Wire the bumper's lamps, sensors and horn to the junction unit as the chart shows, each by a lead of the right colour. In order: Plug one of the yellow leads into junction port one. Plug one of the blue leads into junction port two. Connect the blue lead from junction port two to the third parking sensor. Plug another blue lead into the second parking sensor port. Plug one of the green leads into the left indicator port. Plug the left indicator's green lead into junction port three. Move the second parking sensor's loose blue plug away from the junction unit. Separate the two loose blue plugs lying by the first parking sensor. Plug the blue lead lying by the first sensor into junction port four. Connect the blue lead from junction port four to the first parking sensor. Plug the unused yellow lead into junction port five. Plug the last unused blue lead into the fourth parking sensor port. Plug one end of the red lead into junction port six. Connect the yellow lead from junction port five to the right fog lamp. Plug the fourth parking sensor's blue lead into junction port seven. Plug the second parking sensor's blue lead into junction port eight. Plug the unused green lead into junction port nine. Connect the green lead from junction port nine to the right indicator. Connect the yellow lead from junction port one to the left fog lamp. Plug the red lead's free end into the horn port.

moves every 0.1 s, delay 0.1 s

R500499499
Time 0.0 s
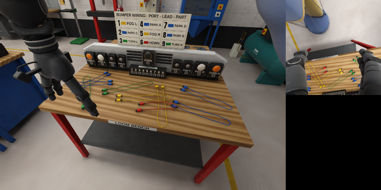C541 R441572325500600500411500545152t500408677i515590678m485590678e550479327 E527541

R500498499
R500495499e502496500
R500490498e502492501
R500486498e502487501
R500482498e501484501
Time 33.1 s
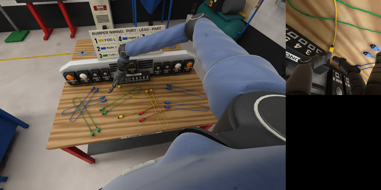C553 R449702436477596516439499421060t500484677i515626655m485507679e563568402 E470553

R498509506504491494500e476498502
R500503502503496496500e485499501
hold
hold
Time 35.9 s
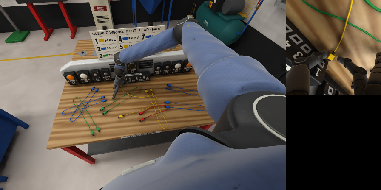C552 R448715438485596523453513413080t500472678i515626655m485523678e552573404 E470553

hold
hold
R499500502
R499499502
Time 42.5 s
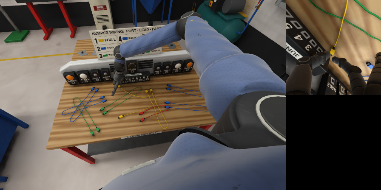C553 R448706438484597518454509412063t500480677i515626655m485506675e555566403 E470553

R498501500499512499500
R497502500499517499500
R497502500499520499500
R498501500499518499500
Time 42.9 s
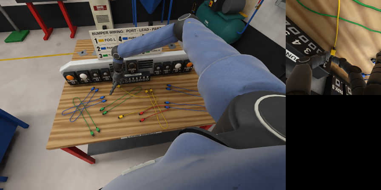C553 R448707439489598519438508422063t500480677i515626655m485506675e552569403 E470553

R498501500499514499500e488506499
hold
R499498499500502499500
hold
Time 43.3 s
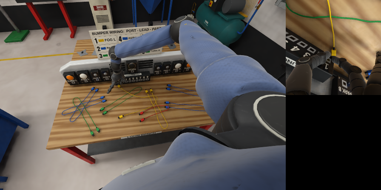C553 R447708439493598519426508433063t500480677i515626655m485506675e548571403 E470553

R500498499500500500500
Rt500492500m500512503
Rm500511502
Rm500511501
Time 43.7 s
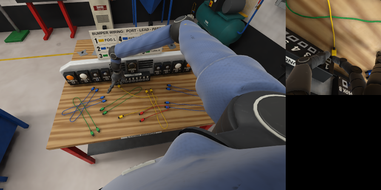C553 R447708439493598519426508433069t500476677i515626655m485511677e548571403 E470553

Rm500510501
Rm500511501
Rm500508501
hold
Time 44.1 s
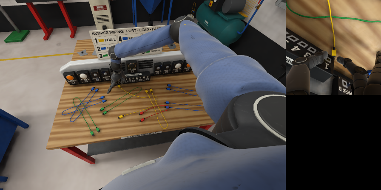C553 R447708439493598519426508433080t500472677i515626655m485524678e548571403 E470553

hold
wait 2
R497505498500499500500
R495511499500497500500
R496513500
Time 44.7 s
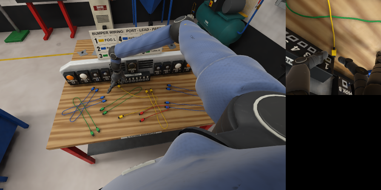C553 R447709439493598519426507433081t500472677i515626655m485526678e547571403 E470553

R498511503
R499509502
R499508503t500500499
Rt500501499
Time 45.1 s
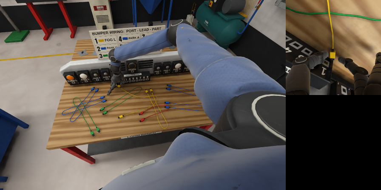C553 R446714440493598520427509432081t500472677i515626655m485526678e545575402 E470553

Rt500501498
R500500503
hold
Rt500498501m500491501
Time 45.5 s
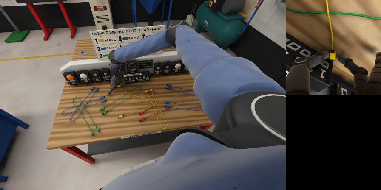C553 R446715440493597521427509433078t500475675i515626655m485526678e544576402 E470553

Rt500508503m500491500
Rt500508503m500490500
Rt500507502m500494499
Rt500504501m500494499
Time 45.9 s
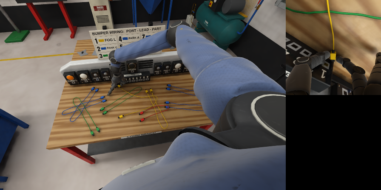C553 R446715441493597521427509432070t500480677i515626655m485518679e545576402 E470553

Rm500492498
Rt500502500m500489497
Rm500488497
Rm500487496
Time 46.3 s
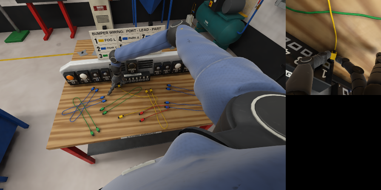C553 R446715441492598520427508432067t500481679i515626655m485516679e545576402 E470553

Rm500487495
Rm500489495
Rm500491495
Rm500492496
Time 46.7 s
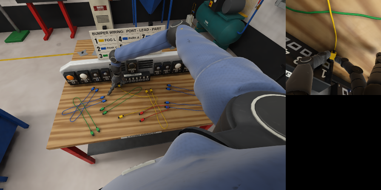C553 R446715441492598520427508432067t500480679i515626655m485514679e545576402 E470553

R499500500m500494496
R498499499499496500500
R498498497499492500500
R498498494500488500500m500494498
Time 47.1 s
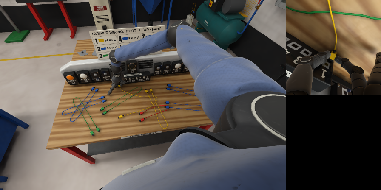C553 R446715441492598520428508431067t500480679i515626655m485514677e545575402 E470553

R497498492499485500500m500495499e501495501
R497498491499483500500m500495500e501494501
R499498491499483500500m500495500e502495501
R500498490499484500500m500495500
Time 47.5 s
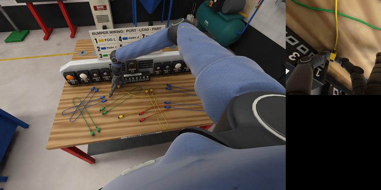C553 R445715438488598518443508418068t500480679i515626655m485514678e547573402 E470553

R501498489500484500500
R501498488500484500500m500495498
R501499488500485500500
R500499489500486500500
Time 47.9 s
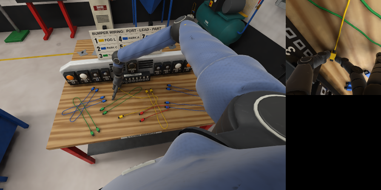C553 R445715434485598514464508407068t500480679i515626655m485515679e549570403 E470553

R500499491500488500500
R500498494500493500500
hold
hold
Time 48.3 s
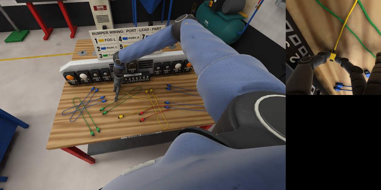C553 R446715430483598512480508402068t500480679i515626655m485514679e550569403 E470553

hold
hold
Rt500489499m500509500
Rt500492497m500507499
Rt500492497m500507499
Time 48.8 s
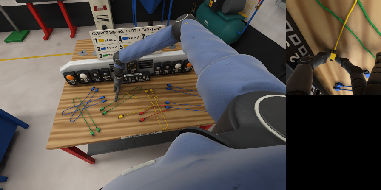C553 R445715430483598511480508402069t500479679i515626655m485515679e550569403 E470553

Rt500493499m500509500
Rt500498500m500506500
Rt500500501
Rt500503500
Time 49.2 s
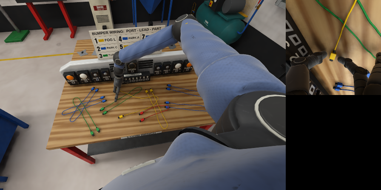C553 R445715430483598511480508402084t500469677i515626655m485526678e550569403 E470553

hold
hold
R500489499500499500500
R500480499500498500500e501487502
R500480502501493501500
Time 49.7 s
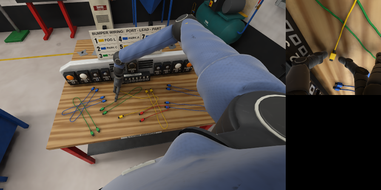C553 R446714430483598511481508402082t500472677i515626655m485527678e551568403 E470553

R501488503501487502500
R502493504501486502500
R501496503501489501500
R500498501501494501500
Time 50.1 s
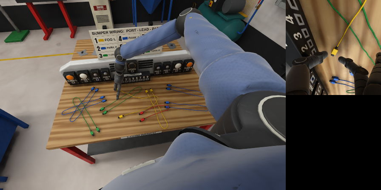C553 R446708432479597510495509400082t500472677i515626655m485527678e554563404 E470553

R499498499
hold
hold
Rt500504500m500496500
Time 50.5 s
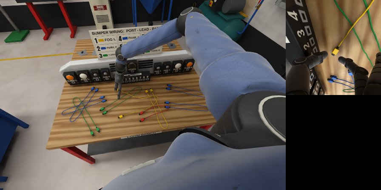C553 R446707432477597509501510400082t500472677i515626655m485527678e554562403 E470553

hold
hold
hold
Rt500501500
hold
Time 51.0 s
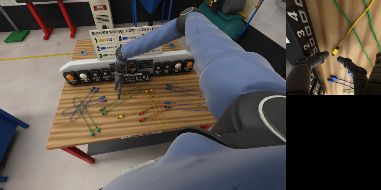C553 R446707432477597509500509400076t500476677i515626655m485523678e555562403 E470553

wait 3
R501508495
R501516491
R501518492
R500513497500500500500
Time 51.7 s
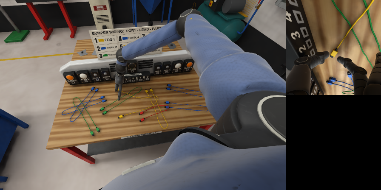C553 R446711431478597509500509400076t500476677i515626655m485523678e554565403 E470553

R500507499
hold
hold
hold
